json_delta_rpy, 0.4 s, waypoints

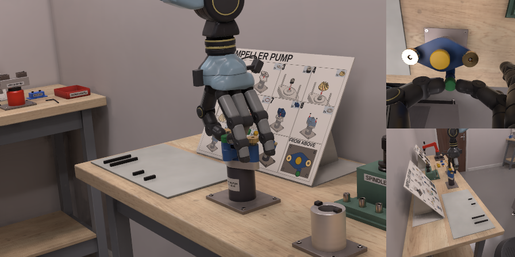R 647 -483 995, 0 0 -100, 26 -96 0, 15, tips 0 -21 157, 30 95 176, 0 17 159, -30 95 176. Base. Camera 224 -1652 1334, 28 93 -24, 95 -31 -8

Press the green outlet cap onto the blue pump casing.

{"arm": {"position": {"x": 0.3, "y": 0.3, "z": -5.3}, "grip": 0.00, "thumb": {"thumb_x": 0.0, "thumb_y": 5.5, "thumb_z": -2.6}, "index": {"index_x": 0.0, "index_y": 0.6, "index_z": -0.7}, "middle": {"middle_x": 0.0, "middle_y": -9.9, "middle_z": -4.5}, "ring": {"ring_x": 0.0, "ring_y": -0.4, "ring_z": 0.2}}}
